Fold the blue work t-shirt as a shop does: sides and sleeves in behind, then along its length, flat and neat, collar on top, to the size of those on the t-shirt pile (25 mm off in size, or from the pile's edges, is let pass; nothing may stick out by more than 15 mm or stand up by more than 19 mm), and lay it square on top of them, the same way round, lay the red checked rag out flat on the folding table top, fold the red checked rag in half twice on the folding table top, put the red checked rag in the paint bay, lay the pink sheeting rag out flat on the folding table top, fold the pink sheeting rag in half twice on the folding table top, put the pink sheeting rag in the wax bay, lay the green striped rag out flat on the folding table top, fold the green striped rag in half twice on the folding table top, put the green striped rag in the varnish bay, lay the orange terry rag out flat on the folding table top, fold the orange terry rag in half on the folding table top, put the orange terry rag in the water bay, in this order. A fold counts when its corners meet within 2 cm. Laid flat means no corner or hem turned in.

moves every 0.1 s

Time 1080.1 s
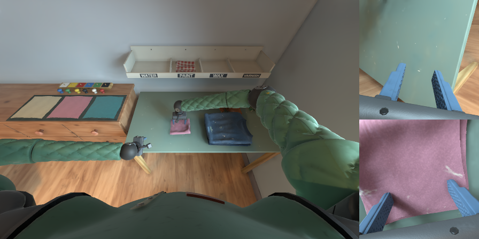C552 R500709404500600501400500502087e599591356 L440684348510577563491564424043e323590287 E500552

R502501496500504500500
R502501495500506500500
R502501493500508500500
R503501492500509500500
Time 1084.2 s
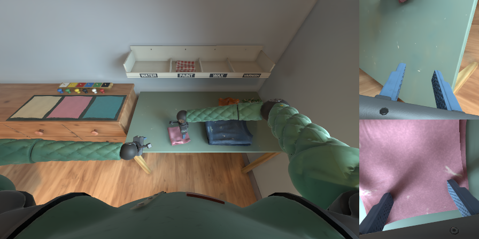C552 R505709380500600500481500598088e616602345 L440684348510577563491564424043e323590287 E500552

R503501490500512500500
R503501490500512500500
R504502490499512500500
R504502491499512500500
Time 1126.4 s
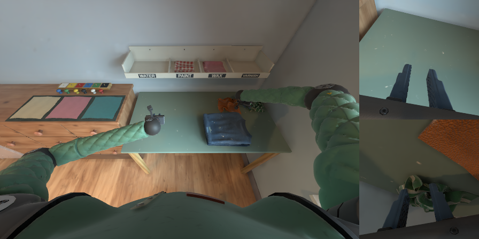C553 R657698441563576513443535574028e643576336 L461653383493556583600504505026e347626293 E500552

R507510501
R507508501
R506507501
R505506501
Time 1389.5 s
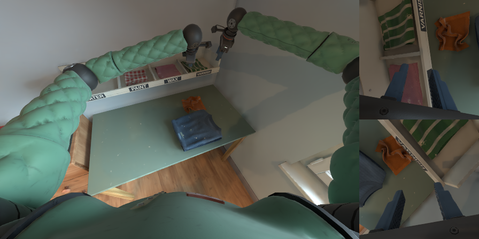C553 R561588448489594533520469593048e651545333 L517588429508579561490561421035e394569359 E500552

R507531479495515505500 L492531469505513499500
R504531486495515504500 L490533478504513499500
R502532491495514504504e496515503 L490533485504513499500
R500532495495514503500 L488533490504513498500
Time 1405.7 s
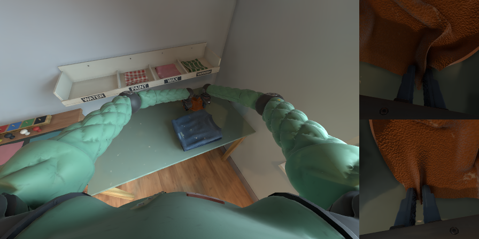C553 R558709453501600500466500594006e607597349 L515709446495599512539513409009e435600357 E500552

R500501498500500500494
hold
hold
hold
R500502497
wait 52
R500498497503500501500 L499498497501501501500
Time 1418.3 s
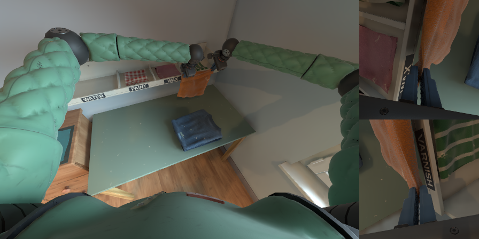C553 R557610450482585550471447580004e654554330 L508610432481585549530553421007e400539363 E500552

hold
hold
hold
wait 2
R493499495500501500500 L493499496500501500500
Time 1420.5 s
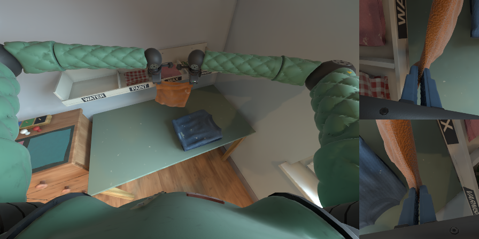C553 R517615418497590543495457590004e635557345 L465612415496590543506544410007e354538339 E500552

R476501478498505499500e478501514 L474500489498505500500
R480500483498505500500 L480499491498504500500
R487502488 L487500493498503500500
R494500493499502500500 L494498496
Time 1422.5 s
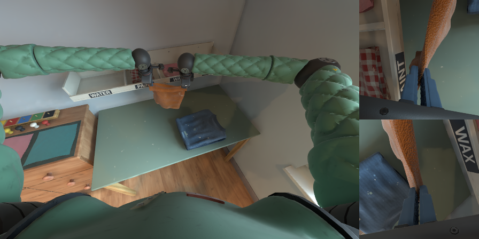C553 R507617410501592540501460592004e627557348 L455612411499592540500540408007e344538329 E500552

B472498560
B469498565
B470498563
B472498561
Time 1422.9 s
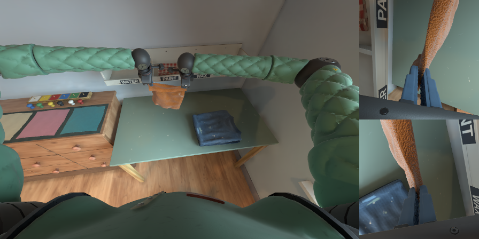C553 R508616410501591540501460591004e629558350 L456612411500591541501541409007e346539331 E500552

B478499548
B484500533
B492500517
hold
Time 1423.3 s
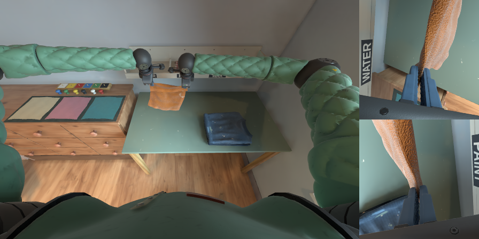C552 R508616412501591540501460591004e630558351 L457612413500591541500541409006e348539334 E500552

hold
hold
R499496496
hold
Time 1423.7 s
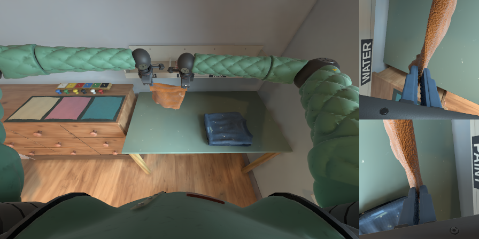C553 R507616411501592540501460592004e628558349 L456612412499591540500540409006e345539330 E500552

hold
hold
R502500500500499500500
hold
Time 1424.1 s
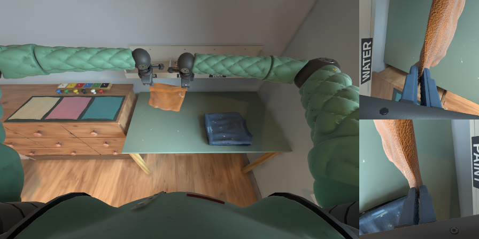C553 R508616411501591540501460591004e629558350 L456612412500591541500541409006e346539332 E500552

R501499499500500500500
hold
hold
hold
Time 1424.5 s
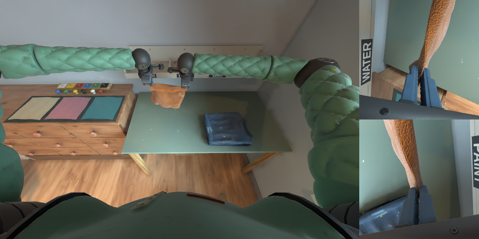C553 R507616411501592540501460592004e628558350 L456612412500591541500541409006e346539331 E500552

hold
hold
hold
hold
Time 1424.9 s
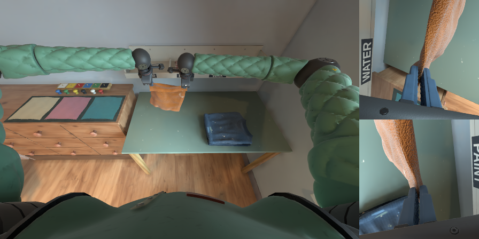C553 R507616411501592540501460592004e628558350 L456612412500591541500541409006e346539331 E500552

hold
hold
hold
hold
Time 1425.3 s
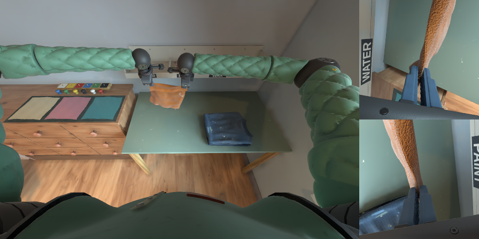C553 R507616411501592540501460592004e628558350 L456612412500591541500541409006e346539331 E500552

hold
hold
hold
hold
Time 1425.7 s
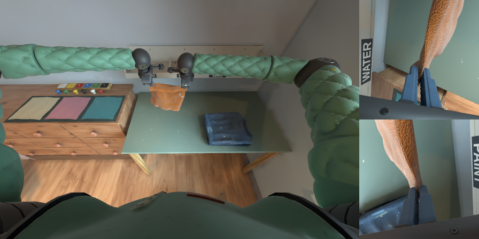C553 R507616411501592540501460592004e628558350 L456612412500591541500541409006e346539331 E500552

hold
hold
hold
hold
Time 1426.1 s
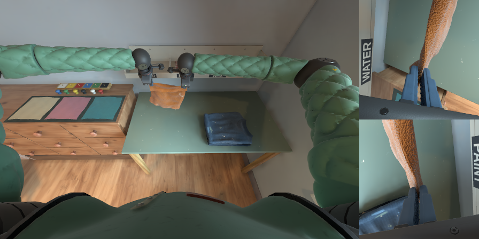C553 R507616411501592540501460592004e628558350 L456612412500591541500541409006e346539331 E500552

hold
hold
hold
hold
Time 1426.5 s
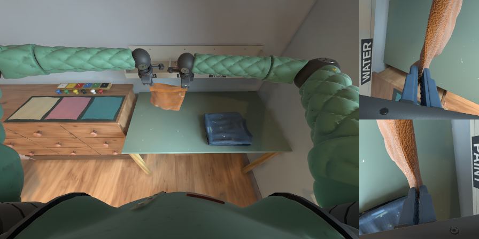C553 R507616411501592540501460592004e628558350 L456612412500591541500541409006e346539331 E500552

hold
hold
hold
hold
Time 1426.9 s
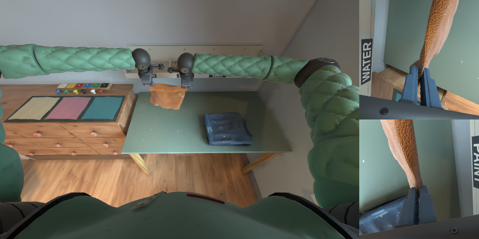C553 R507616411501592540501460592004e628558350 L456612412500591541500541409006e346539331 E500552

hold
hold
hold
hold
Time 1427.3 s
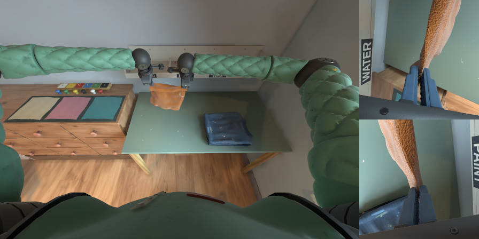C553 R507616411501592540501460592004e628558350 L456612412500591541500541409006e346539331 E500552

hold
hold
hold
hold
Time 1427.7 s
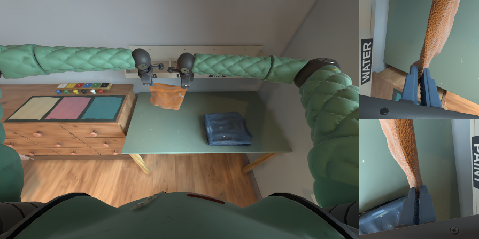C553 R507616411501592540501460592004e628558350 L456612412500591541500541409006e346539331 E500552

hold
hold
hold
hold
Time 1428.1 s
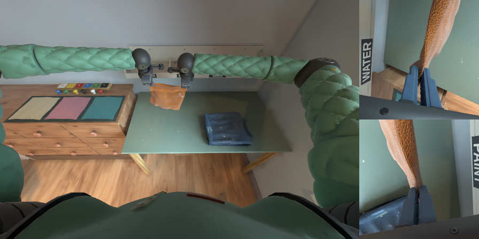C553 R507616411501592540501460592004e628558350 L456612412500591541500541409006e346539331 E500552

hold
hold
R500502504 L499506503
R498507509499500500500 L497514508499500500500
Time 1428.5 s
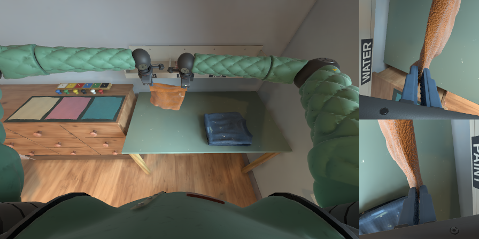C553 R507617412501592540501460591004e628558350 L455613413500591541500541409006e346539331 E500552

R496514514 L495523512
R495518516498499500500 L494530514498500500500
R495520514498499500500 L495532512498500500500e511515511
R495521511498500500500 L496532509498499500500
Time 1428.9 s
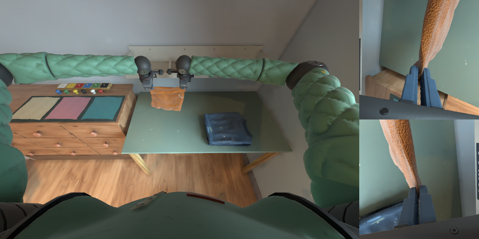C553 R505624418501593537501463593004e623562352 L453626418500593538501538407007e348545333 E500552

R497521507499500500500 L498530505
R498521504499499500500e488511504 L498530503499500501500
R499523501498499500500 L499531501498500501500
R499522500498500501500 L500530500498500500500
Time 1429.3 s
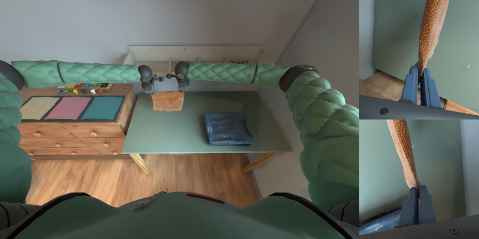C553 R503635421501594535500465594004e620566353 L452640421499594535501535406007e350551335 E500552

R500525497496500501500 L501531497497500500500
R500527493495500500500 L500530495495500500500e511515508
R501527489495500500500 L501530491494500500500e511513508
R501526485494500500500 L501528488494500500500
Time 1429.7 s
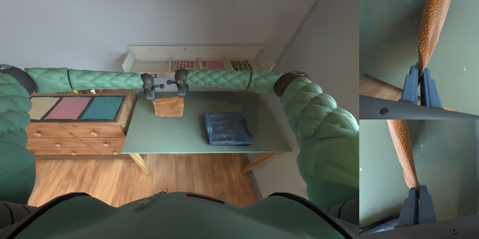C553 R503647419500596529501471596004e618573352 L451654419499596528501528404007e353557337 E500552

R501527482493500500500 L502526485493500500500
R501525481492499500500 L502523484492500500500
R501524479491499500500e491514500 L501522483492500500500
R501522478491500500500 L500522481491500500500
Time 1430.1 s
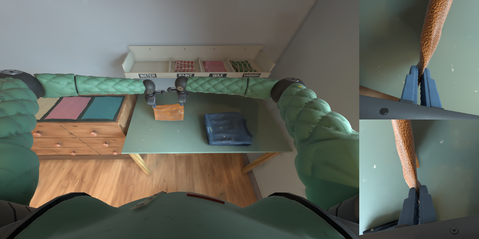C553 R503659411500599517500483599004e618579351 L452666413500598517501517402006e355563337 E500552

R501520476490500500500 L501519479491500500500
R502520474490500500500 L501518478491500501500
R502519474490500500500 L500517477490500501500
R501519474489500500500 L500515478489500500500e509510505
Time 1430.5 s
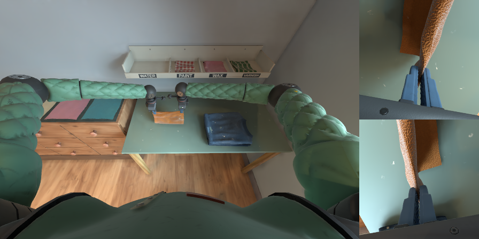C553 R503668401500600503500497600004e617585349 L452675404499600503501503400007e356567338 E500552

R500519473489500500500 L500513477489500500500e509509505
R501519472489500500500 L501511476489500500500e508511504
R501518471489500500500 L502511475489500500500e509513504
R502517471488500500500 L502510476489500500500e509513504
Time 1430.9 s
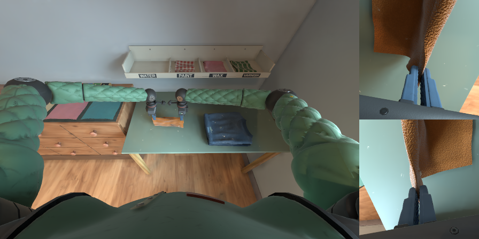C553 R503677389500599486500514599004e617591348 L452681394500599486501486401006e357570338 E500552

R502517472488500499500 L502509477489500500500e509512504
R502517473489500499500 L501510476488500500500e509512504
R501516475489500500500 L501509477489500500500e509514503
R501516476489500500500 L501509477489500500500e509514503
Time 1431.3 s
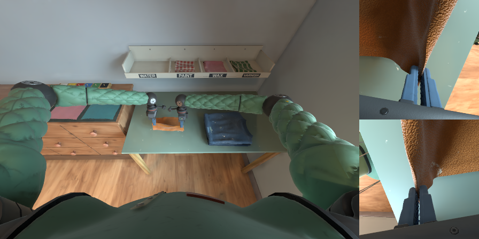C553 R503685378501595470500530595004e615597346 L452686384500595470501470405006e358574338 E500552

R501514477489500500500 L501508477489500500500
R501514477489500500500 L500507478489500500500
R500514478490500500500e490514497 L500507479490500500500
R499513479491500500500e490513498 L501507480491500500500
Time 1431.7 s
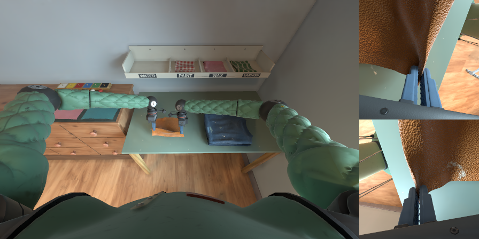C553 R503692368501589455500545589004e614603344 L452690375500589455501455411006e360578338 E500552

R500512481492500500500e491513497 L502506481492500500500
R500511482492500500500 L502504483492500501500
R501507487494500500500 L501501488494500500500
R501505490496500500500 L501501491496500500500
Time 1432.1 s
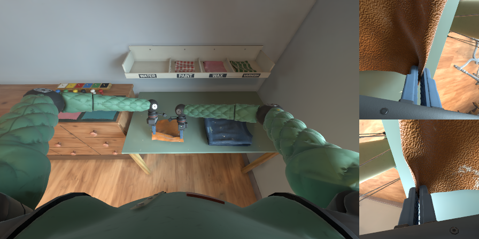C553 R503697361501584445500555584004e612608342 L452693368500584445501445416006e361582338 E500552

R501501495 L501500495
L501499497
hold
hold
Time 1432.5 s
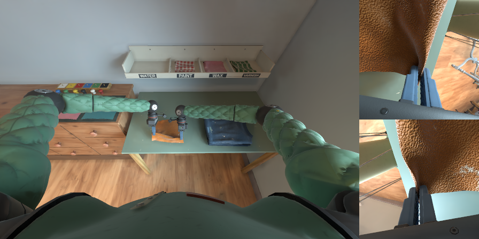C553 R503698360501583444500556583004e612609342 L452693367500583444501444417006e361582337 E500552

hold
hold
hold
R501499500
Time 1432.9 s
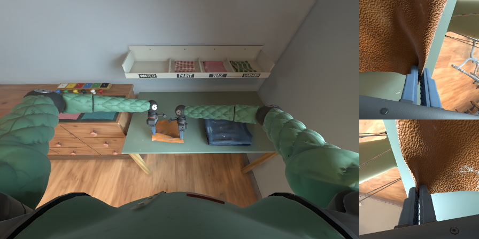C553 R503698360501583444500556583004e612609342 L452693367500583444501444417006e361582337 E500552

hold
R500499499
hold
hold
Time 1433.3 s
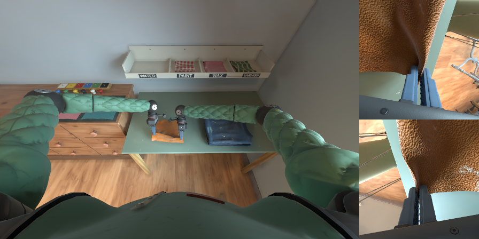C553 R503698360501583444500556583004e612609342 L452693367500583444501444417006e361582337 E500552

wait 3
R501501500 L501502500
R502504500 L501505501
R502506500 L501509501
R502507500 L501511501
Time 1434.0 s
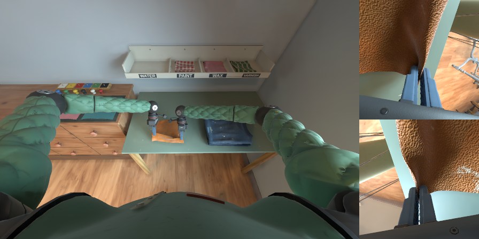C553 R503700361501583444500556583004e611610341 L452696368500583444501444417006e362584338 E500552

R501507500501500500500 L501512501501500500500
R500506499503500500500 L500512501503500500500e509507504
R500506498505500500500 L500513499506500500500
R501507498507500501500 L500512498508500500500
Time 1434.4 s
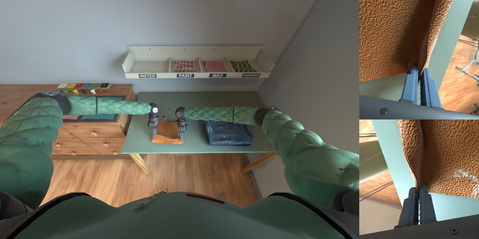C553 R503703361501585447500553585004e611611341 L452702368500585448501448415006e363586337 E500552

R502506497510500501500 L501509497510500500500
R501504497512500500500 L501506498512500501500
R501503496514500500500e505495500 L500505498514500501500
R501504495516500500500e506495500 L501505496515500500500
